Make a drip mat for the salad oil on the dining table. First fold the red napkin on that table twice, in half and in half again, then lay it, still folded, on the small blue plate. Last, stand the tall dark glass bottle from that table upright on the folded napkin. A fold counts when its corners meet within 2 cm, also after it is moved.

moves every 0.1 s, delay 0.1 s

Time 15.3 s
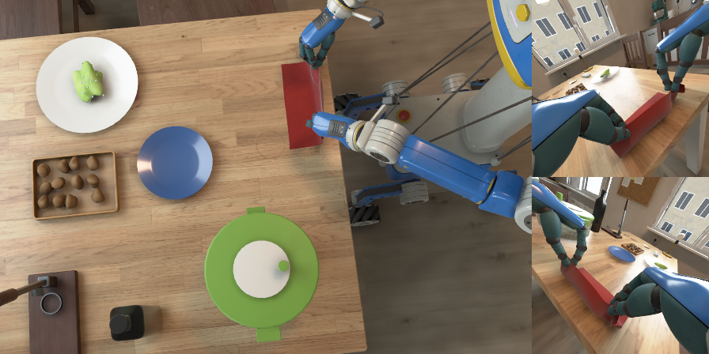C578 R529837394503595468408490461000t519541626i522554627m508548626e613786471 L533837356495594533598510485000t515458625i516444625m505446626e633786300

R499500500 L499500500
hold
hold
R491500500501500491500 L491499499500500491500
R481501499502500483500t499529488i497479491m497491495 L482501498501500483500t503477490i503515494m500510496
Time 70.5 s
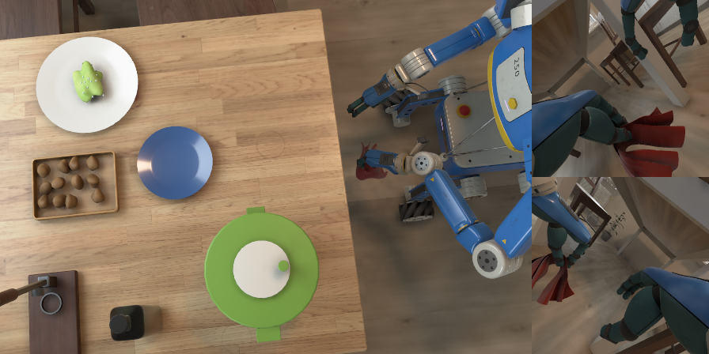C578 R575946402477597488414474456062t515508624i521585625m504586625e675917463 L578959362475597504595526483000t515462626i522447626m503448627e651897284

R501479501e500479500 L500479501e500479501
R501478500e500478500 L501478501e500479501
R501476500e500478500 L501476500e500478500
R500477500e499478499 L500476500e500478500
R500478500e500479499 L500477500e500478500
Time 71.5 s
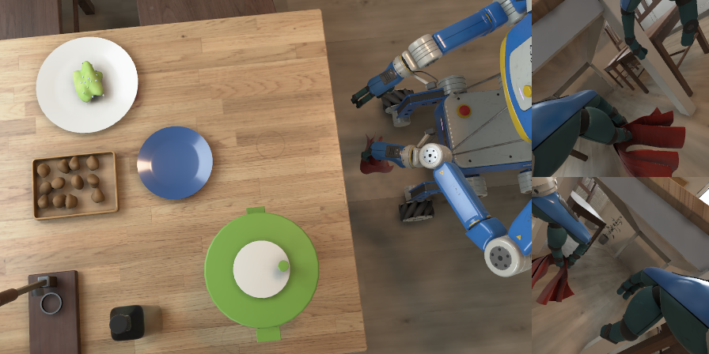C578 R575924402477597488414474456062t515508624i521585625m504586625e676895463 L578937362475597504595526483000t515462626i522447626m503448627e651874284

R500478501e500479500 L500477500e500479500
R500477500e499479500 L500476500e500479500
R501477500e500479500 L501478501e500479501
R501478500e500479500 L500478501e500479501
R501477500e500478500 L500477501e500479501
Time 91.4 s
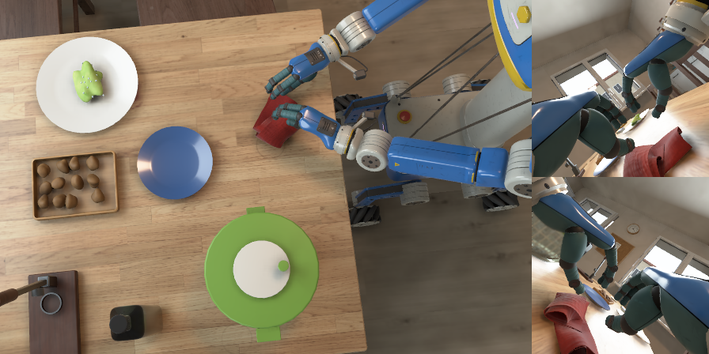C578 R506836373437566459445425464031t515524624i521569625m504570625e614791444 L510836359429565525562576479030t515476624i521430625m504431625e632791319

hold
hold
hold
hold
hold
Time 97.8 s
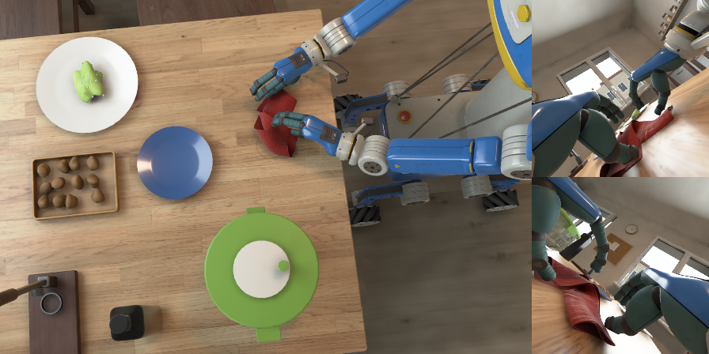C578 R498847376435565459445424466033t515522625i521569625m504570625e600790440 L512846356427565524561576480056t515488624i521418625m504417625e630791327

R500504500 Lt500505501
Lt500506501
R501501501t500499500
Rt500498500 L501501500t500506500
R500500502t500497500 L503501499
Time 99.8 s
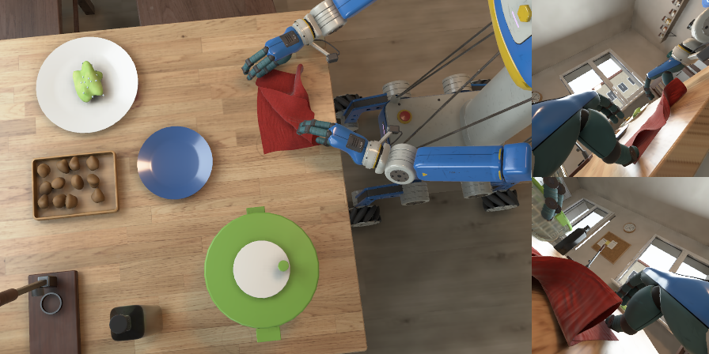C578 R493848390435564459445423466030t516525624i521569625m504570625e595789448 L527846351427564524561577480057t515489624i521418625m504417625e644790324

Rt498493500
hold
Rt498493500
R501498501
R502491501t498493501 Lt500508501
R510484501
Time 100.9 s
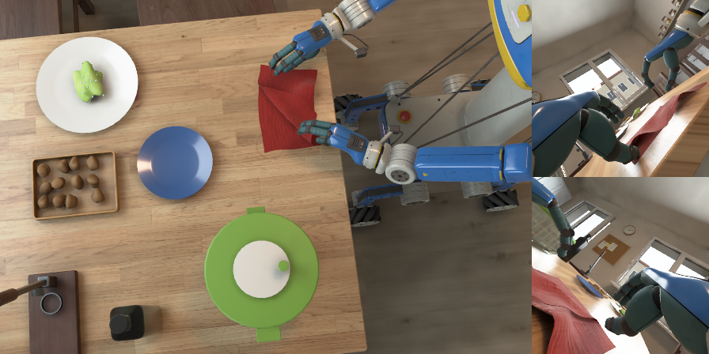C578 R512840390436565460445424466033t514522624i521569625m504570625e615790455 L527846351427564524561576480057t515489625i521418625m504417625e644790324

R529518493
R514521495
R504517501
R499508509
R497502515
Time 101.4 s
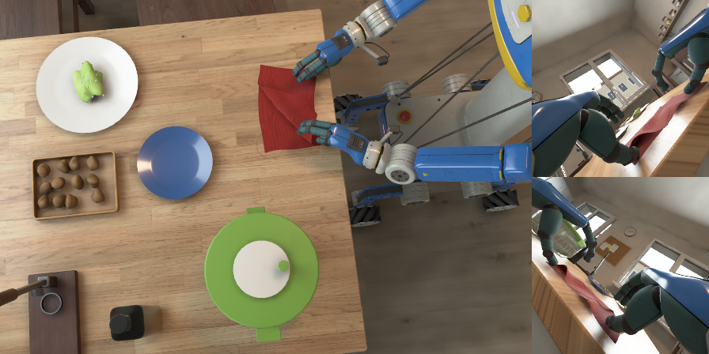C578 R523848389435564459445423466030t515525624i521569625m504570625e625790452 L527846351427564524561577480057t515489624i521418625m504417625e644790324

R497500518t500498500 Lt500508499
R497500515 L502500502
R499499509t500497500 L504497505
R500499503t499496500 L503495508
L498497510t500506500
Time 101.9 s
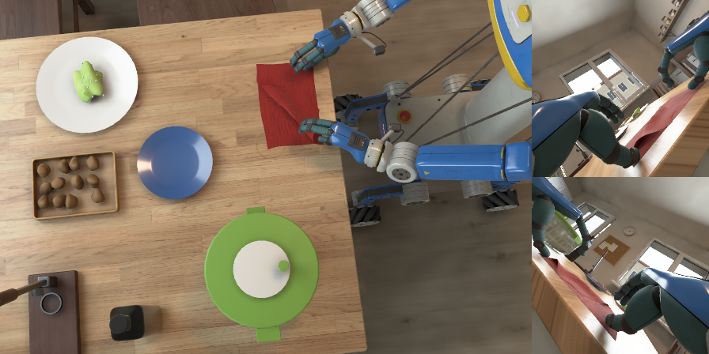C578 R521849396435565459445424466029t516526624i521569625m504570625e623790456 L528845353428565524562576480060t515492624i521418625m504417625e645790324

Rt498496500 L491499509
L485501504t500501501
Rt499496500 L481501499t500500501
Rt499496501 L477500497t500499500
R500500500 L472500497t500499500
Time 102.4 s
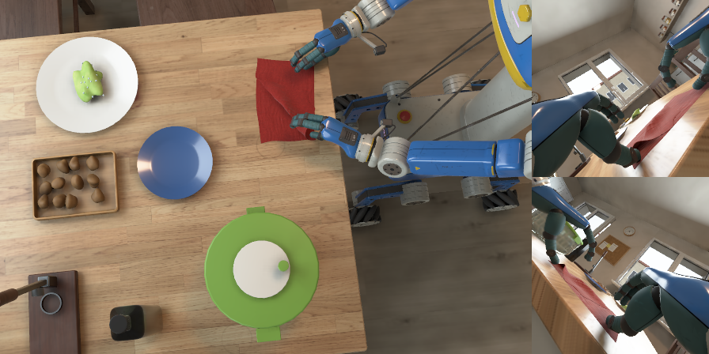C578 R521848396435564459445424466031t515524624i521569625m504570625e623790456 L522845355427565524561576480060t515492625i521418625m504417625e641790326

L470499498
Rt499496501 L469498498t500499500
L469498497
Rt499495501 L468497495t500499500
L467495493t500498500
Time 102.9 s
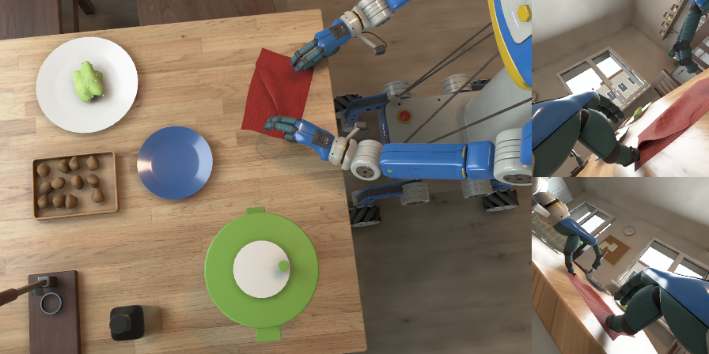C578 R521848396435565459445424466030t515525624i521569625m504570625e624790456 L506845353427564524561576480059t515491624i521418625m504417625e626791325

L467492492
L472489491
L481484491
Rt499494501 L495477494
L506472497
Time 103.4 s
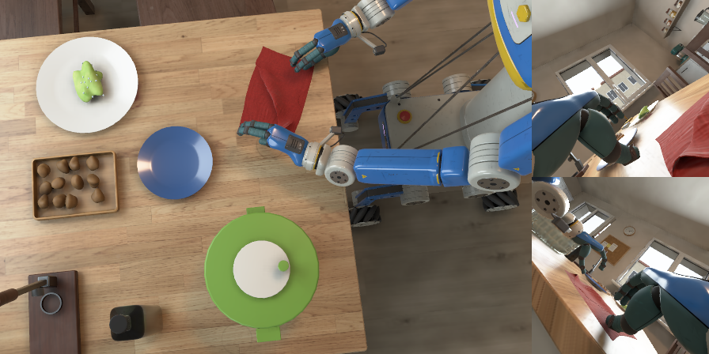C578 R521848396435565459445424466030t515525624i521569625m504570625e624790457 L493841349427564524561576480058t515490624i521418625m504417625e612789322

L514472498
L519477500t500491500i500509500m500510500
L524487503t500488500i500512500m500512500
L531497506t500489500i500511500m500511500
Rt500493500 L539502509t500496500i500502500m500501500
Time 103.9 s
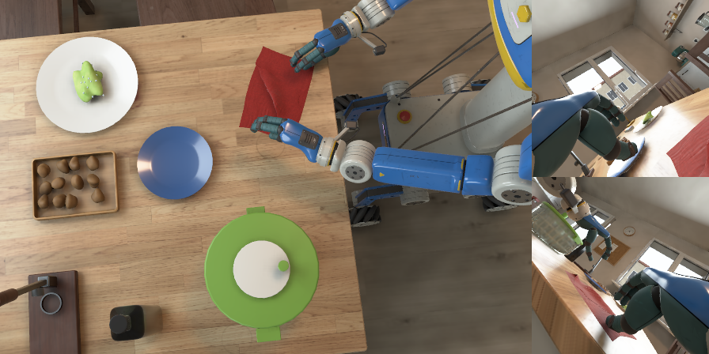C578 R521848396435564459445424466030t515524625i521569625m504570625e624790457 L501830349428565524562576480039t515481625i521427626m504426625e624790316

L548505512i500502500m500502500
L556508515t500500499i500502500
L551508515t500495499i500506499m501504499
L529504509t500499500i500501500m501500500
Lt500496500i500502500m500501500
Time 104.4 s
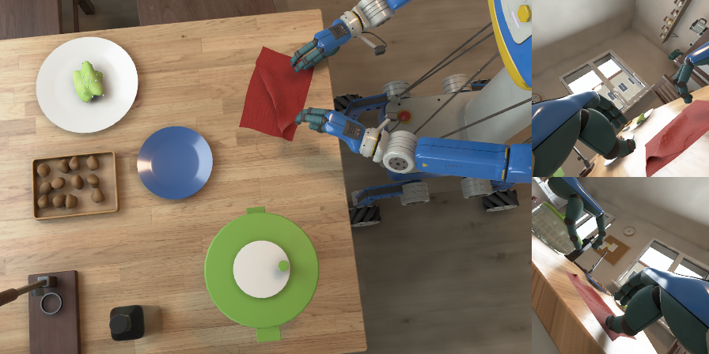C578 R521848396435564459445424466031t515524624i521569625m504570625e623790456 L525833356427565524561576480030t515476624i521432625m504430625e646789321

Rt500494501 Lt500500501i500498500
Li500498500
hold
Lt500501500m500499500
L494505500500502500500
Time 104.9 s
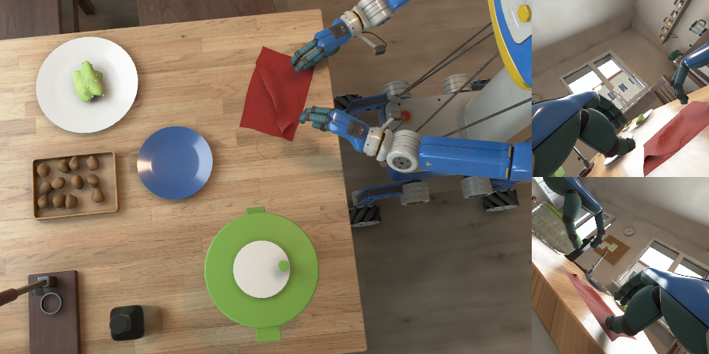C578 R521848396435565459445424466031t515524624i521569625m504570625e624789457 L526833356427564524561576480030t515476625i521430625m504431625e648789322

L478517500500508500500
Rt500494501 L467526499500513500500
L467526497500512500500
L477521498500509500500
R501501500500501500500 L487516500500506500500
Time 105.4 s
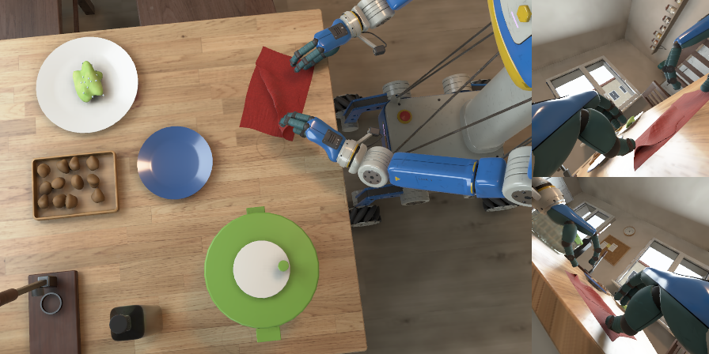C578 R521848396435565459445424466031t515524624i521569625m504570625e624790457 L514844355431564534557577471032t515477625i521430625m504430625e630790315

R501501501500502500500 L495512500
R501501501500503500500 L498507500
R503501500 L505504499500499500500
R508501500 L521502498500495500500
R513501500500499500500 L536501496500492499500
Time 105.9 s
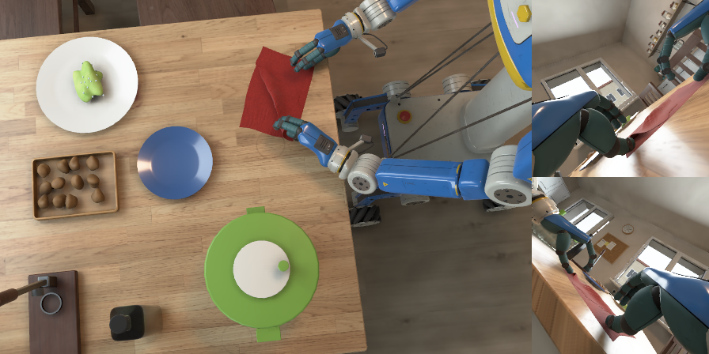C578 R522848396434565461444424467031t515524624i521569625m504570625e625790455 L512848355432564537556577470030t515475624i521430625m504430625e621789315

R516501499500498500500 L544499496500490500500
R516501499500498500500 L544499497499490500500t499504500
R515501498500497500500t500492501 L543499498499490500500t499504500e549496525
R513501497500496500500 L536500498500492500500t500504500e540495523
R508501498 L521500499t500504501
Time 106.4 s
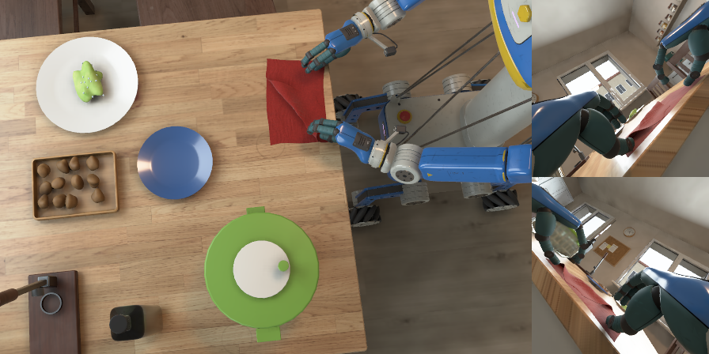C578 R529848395435564459446423465031t515524624i521569625m504570625e629789456 L534849353428565525561576479030t515475624i521430625m504430625e645789323

R503497500t501492501 L507496500
R501487500 L501486500t500505501
R503482500 L503482500
R511487503t500501500 L510487500t500499500
R522496508500501500500t500505499 L520496500
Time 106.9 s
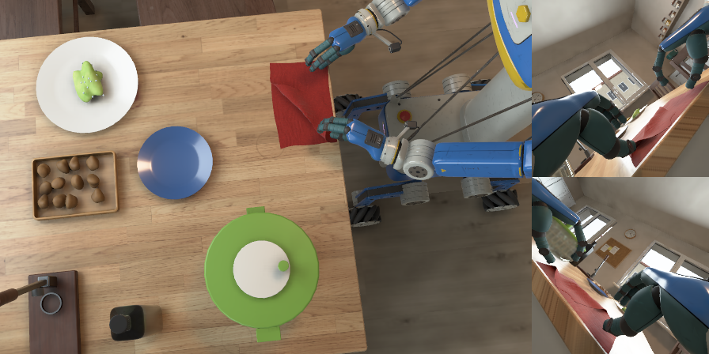C578 R531844395436565458446424464038t515517625i521569625m504570625e632788460 L537844353427565523562576481034t515479625i521430625m504430625e654788325

R535502513500502500500t500506499 L531502500t500498500
R537503514 L533503501
R523502509500501501500 L521501501
L507500500
hold
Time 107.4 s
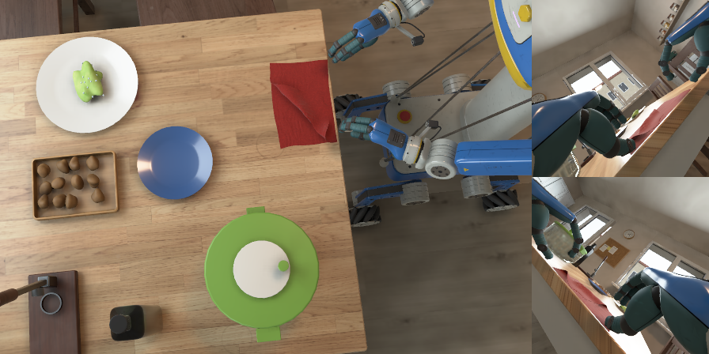C578 R544845400435564460446423466032t516523624i521569625m504570625e644784462 L550845354427564523561577481032t515477625i521430625m504430625e663784326

hold
hold
hold
L501499500
R501499499 L501500500
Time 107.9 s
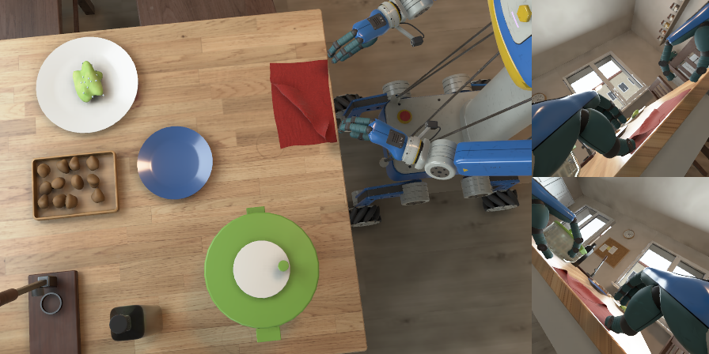C578 R544845400435564460446424466032t516523624i521569625m504570625e644784462 L549845354427564523561577481032t515477625i521430625m504430625e663784326

hold
hold
hold
R497509499t500496500i500505500m500504500 L496509499t500503500i500496500m500497500
R494519498t500495500i500506500m500506500 L492519499t500505500i500494500m500495500
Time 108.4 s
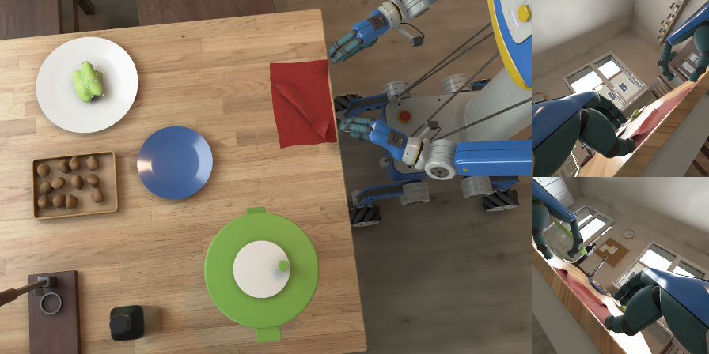C578 R544845400435564460446424466032t516523624i521570625m504570625e644784462 L549845354427564523561577481032t515477625i521430625m504430625e663784326

R491523498 L490523499
R491521499 L490521499
R493518499 L492518499m500499500
R495514499 L495514500
R498509500 L498510500
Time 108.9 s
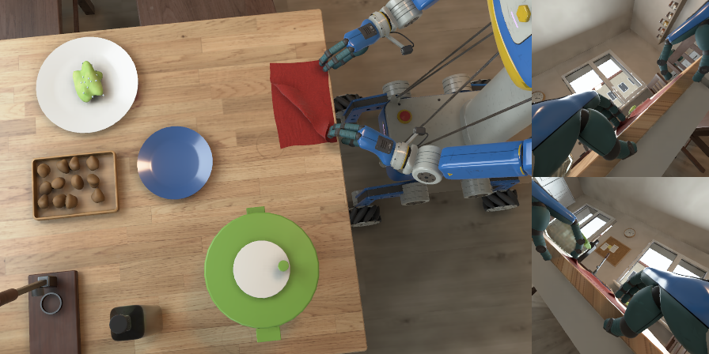C578 R540856399435564459446423466042t515518624i521575625m504576625e635788457 L545856353427564523561577481042t515482625i521424625m504425625e653788328

R500506500t500501500 L499506500t500498500
Rt500505500i500497500m500499500 L501501500t501494499i500503500m500501500
R501499499i500495500m500496500 L502499500t500495500i500505500m500505500
R502497499 L502498501t500497500
R502497499t500504500i500495500m500495500 L502498501t500497500i500505500m500505500
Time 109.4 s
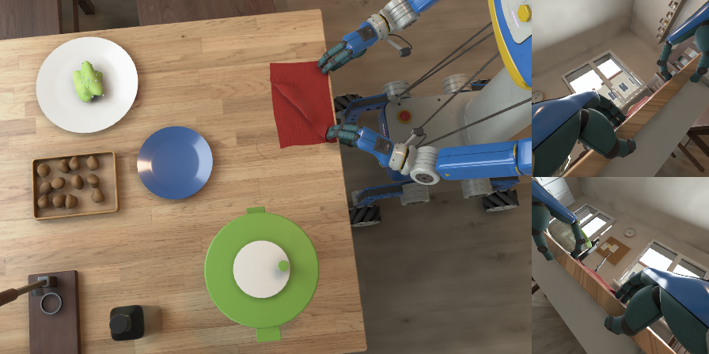C578 R539858399435564459446423466037t516522624i521574626m504575625e632788456 L544858353427564523561577481036t515477624i521426626m504426625e650789328

R503497499i500494500m500495500 L503498501t500497500i500506500m500505500
Rt499503500i500494500m500495500 L503497501t500497499i500503499m500502499
R502497500t499503500i500494500m500495500 L503497501t501488497i500509498m500505498
R502497500t500504500i500493500m500495500 L503497501t500497500i500506500m500505500
R502497499t500504500i500493499m500494500 L502497501i500503501
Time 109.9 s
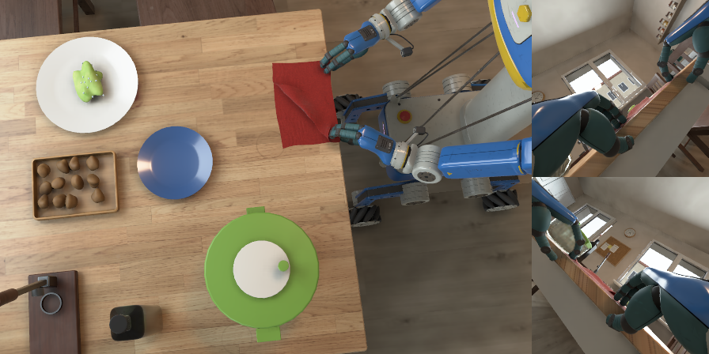C578 R540857399435564460446423466028t515526624i521569626m504569626e634788456 L545857354427564523561577481026t516472623i521431625m504430625e652788329

R502497499t500504500i500492499m500494500 L503497501t499501502i500504501m500503501
R502497499t500504500m500494499 L502497501t500498501i500507500m500505500
R502498500t500504500i500493499m500494499 L502497501t500496500i500508499m500506499
R502498500t500504500m500494500 L502497501t500494500i500508499m500506500
R502497500t500504500i500494500m500495500 L503497501i500508499m500505500
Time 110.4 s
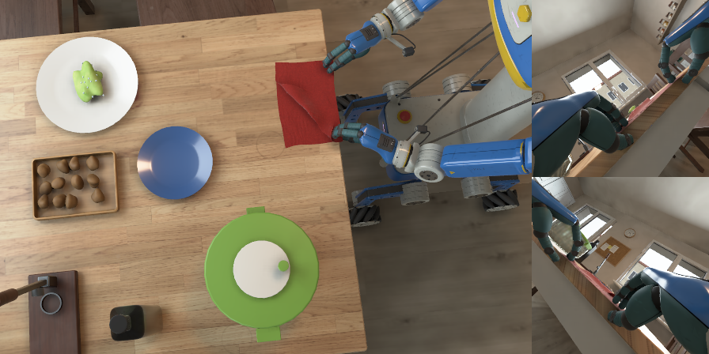C578 R541856398435564459446423466013t515533624i521561626m504561626e635788456 L546856354427564523561577481015t515468625i521438626m504438625e653788329

R502497499t500504500i500494500m500494500 L503497501t500495500i500507499m500505500
R502498499t500504500i500494500m500493499 L502497501t500495499i500508499m500506499
R502498500t500505500i500492499m500493499 L502498501t500495500i500507500m500506500
R502498500t500506500i500492499m500492499 Lt500495500i500507500m500506500
R501498500i499497499m500498499 L501498500t499494499i500504498m500507499
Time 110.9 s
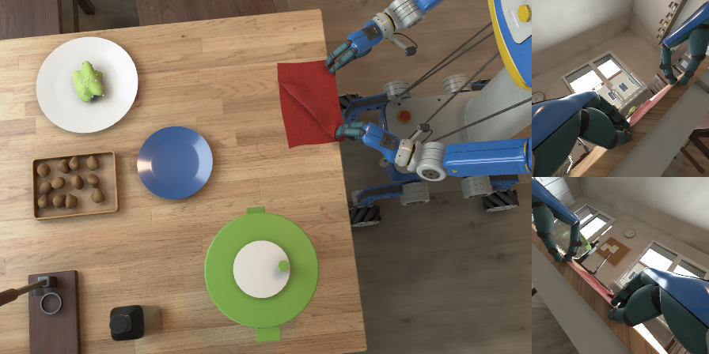C578 R542854398435564460446423466005t516535625i522556627m504556627e637787457 L547854355427564523561577481005t516464625i522444627m504444626e655787329

R500497500500500498500t501515495i498488496m501493497 L500497500500501499500t500491498i499508497m501504498
R497491500501500492500t502526489i498480492m501489494 L497490500500501492500t501481493i498515495m501507496
R493482500502500485500t503532485i498475489m501486493 L493482499501500485500t502472488i497521492m501510495
R490474500502500479500 L490473498502500479500t503469485i497524489m501512494
R486467499502500476500 L486467498503500476500
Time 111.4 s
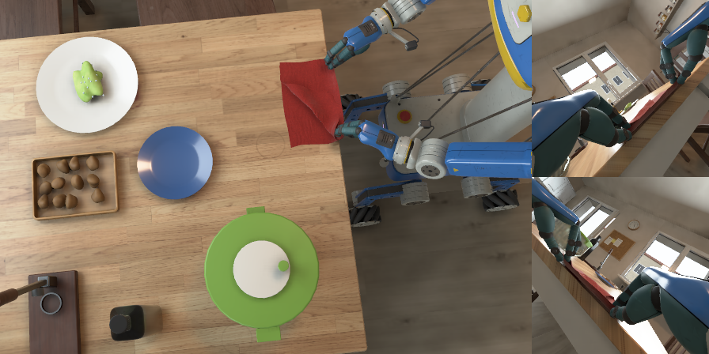C578 R541850398445574461435433464000t515540625i518554626m504553626e639786461 L546850355437574525571567481000t516461625i523448626m504446626e659786324

R484467498502500477500 L484467498503500477500t502468485
R483469498502500480500 L483470498502499480500
R480472498502500483500 L480472497501500483500
R477471498502500485500 L477471497501500485500
R474471498502500486500 L474471497502500486500
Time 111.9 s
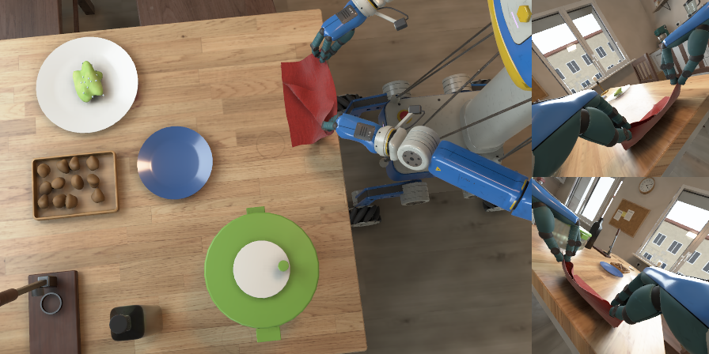C578 R533835397475590464416461462000t516540625i520554627m504553626e629783474 L538835354467590528591539484000t516461625i522448626m505446626e647782296

R472472498502500487500 L472472497502500486500
R468471498501500488500 L469470497501500487500
R466470497501500489500 L466470497501500489500
R464470497501500490500 L463470497501500491500
R465471496501500492500 L464471496501500493500
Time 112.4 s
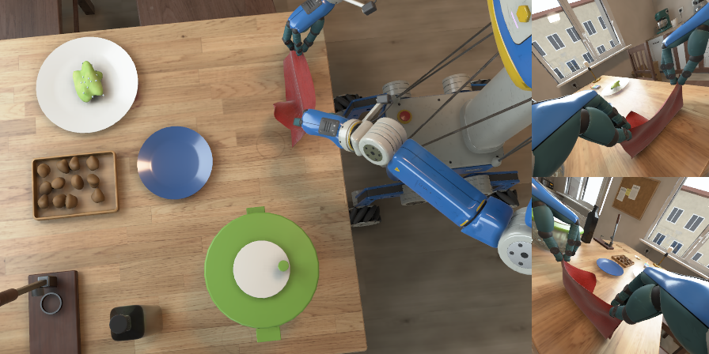C578 R517820395495594467410482461000t516540625i520554627m504553626e605782478 L523820352487594531597518485000t516461625i522448626m505446626e621775282

R477481498 L478481497500500496500
L492491499
hold
hold
L502499500
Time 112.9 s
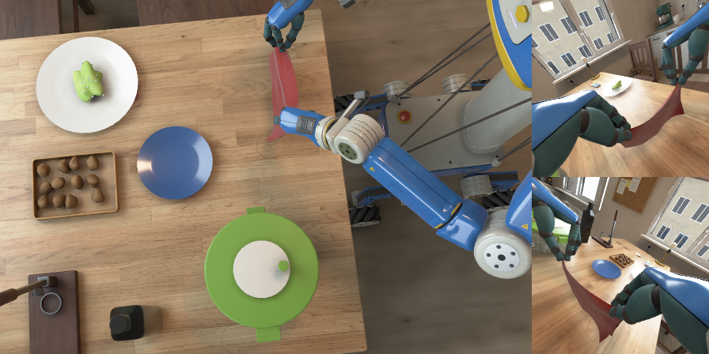C578 R509814394501595467409487461000t516540625i520554627m504553626e592780477 L515814351492595531598513485000t516461625i522448626m505446626e608770280

R500499500
hold
R499499500 L500500500
R500499500
L501499500
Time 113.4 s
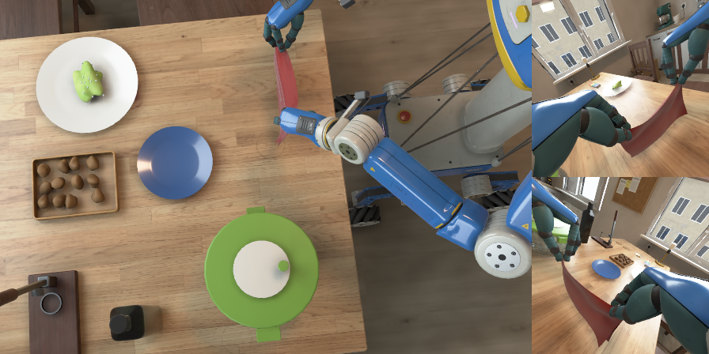C578 R509814394500595467409487461000t516540625i520554627m504553626e592780476 L515815351492595531598513485000t516461625i522448626m505446626e608771280

hold
hold
hold
hold
hold
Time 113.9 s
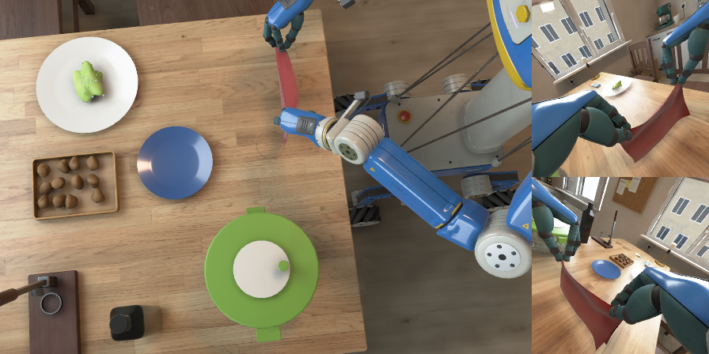C578 R509815394500595467409487461000t516540625i520554627m504553626e592780476 L515815351492595531598513485000t516461625i522448626m505446626e608771280

hold
hold
hold
hold
hold
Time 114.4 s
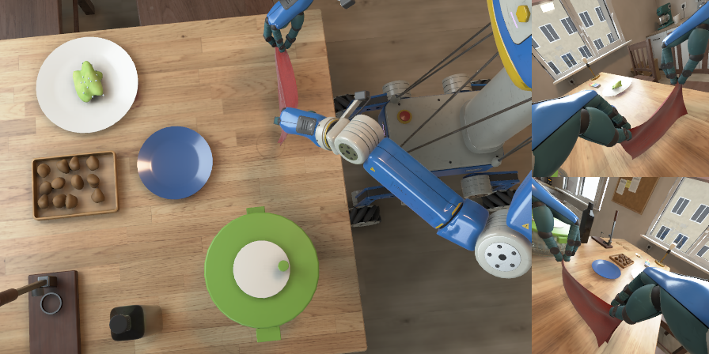C578 R509815394500595467409487461000t516540625i520554627m504553626e592780476 L515815351492595531598513485000t516461625i522448626m505446626e608771280

R495504500 L495503499
R490509501 L490509498
R492516501 L492516499e493500503
R499520500500500502500 L499520500500501502500
R511524501500500504500 L511524501500500505500
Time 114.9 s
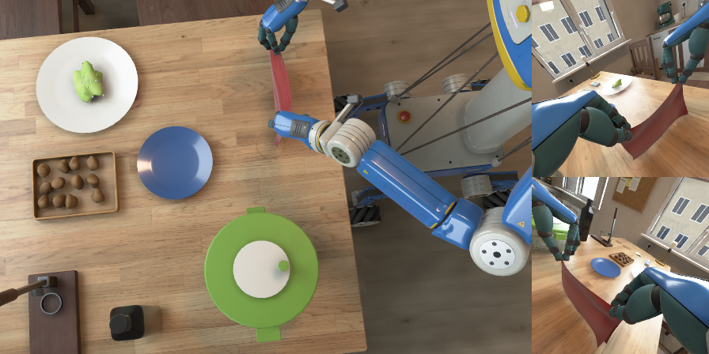C578 R506820394500595467409487461000t516540625i520554627m504553626e590780475 L512820350492595532598513485000t516461625i522448626m505446626e606771281

R523527503500500507500 L523527502499500507500
R538528504499500509500 L538528504499500509500
R549530505499500511500 L548529505499500511500
R554529506499500511500 L554529505499500511500
R553526505499500511500 L553526506499500510500
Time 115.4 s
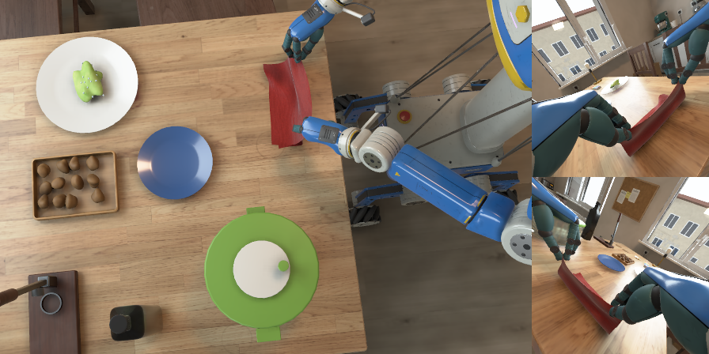C578 R522835396487593466412473461000t516540625i520554627m504554626e609784475 L527835352478593530595527484000t516461625i522448626m505446626e625778287

R542519504499500508500 L542520505499500508500
R528513503499500505500 L528513503499500505500
R512505502500500501500 L512506501499500501500
R500500500500500496500 L500500500500500496500
R491495499501500491500 L491495499501500491500
